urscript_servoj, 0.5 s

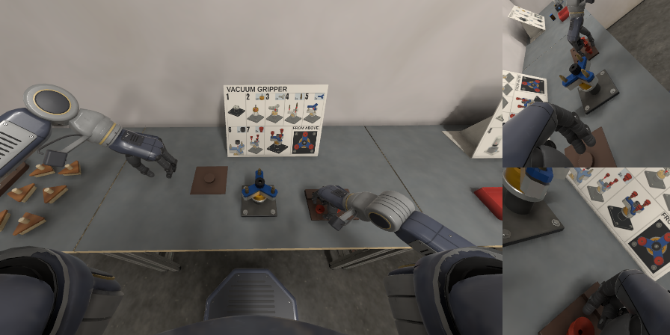R joints 98 71 -114 128 49 -48 17, 357 -243 35, 0 0 -100, 92 39 0, 27, tips 15 18 124, 15 76 126, 6 44 74, -10 40 66, -22 39 59. L joints 77 90 -78 99 124 -83 -61, 390 262 202, 0 0 -100, -9 100 0, 35, tips 16 -22 125, 24 -72 126, 7 -72 125, -10 -40 66, -21 -39 60. Torso joints 556. Base. Head 0 52. Camera 107 0 590, 61 0 -79, 0 -100 0
servoj([1.7024, 1.2316, -1.9956, 2.2273, 0.8597, -0.8401, 0.3033]) # right
rq_move(183) # right
set_thumb([0.015, 0.018, 0.124]) # right
set_index([0.015, 0.076, 0.126]) # right
set_middle([0.006, 0.044, 0.074]) # right
set_ring([-0.010, 0.040, 0.066]) # right
set_little([-0.022, 0.039, 0.059]) # right
servoj([1.3433, 1.5679, -1.3692, 1.7315, 2.1648, -1.4570, -1.0660]) # left
rq_move(162) # left
set_thumb([0.016, -0.022, 0.125]) # left
set_index([0.024, -0.072, 0.126]) # left
set_middle([0.007, -0.072, 0.125]) # left
set_ring([-0.010, -0.040, 0.066]) # left
set_little([-0.021, -0.039, 0.060]) # left
set_torso([0.556])
set_base([0.000, 0.000, 0.0000])
set_head([0.0003, 0.9078])

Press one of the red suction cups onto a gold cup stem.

servoj([1.7092, 1.2340, -1.9997, 2.2285, 0.8612, -0.8355, 0.2986]) # right
rq_move(220) # right
set_thumb([0.015, 0.027, 0.125]) # right
set_index([0.015, 0.065, 0.126]) # right
set_little([-0.021, 0.039, 0.059]) # right
servoj([1.3435, 1.5666, -1.3701, 1.7314, 2.1637, -1.4565, -1.0669]) # left
rq_move(161) # left
set_thumb([0.015, -0.022, 0.125]) # left
set_index([0.024, -0.071, 0.126]) # left
set_middle([0.006, -0.072, 0.125]) # left
set_ring([-0.010, -0.040, 0.065]) # left
set_base([0.000, 0.000, -0.0001])
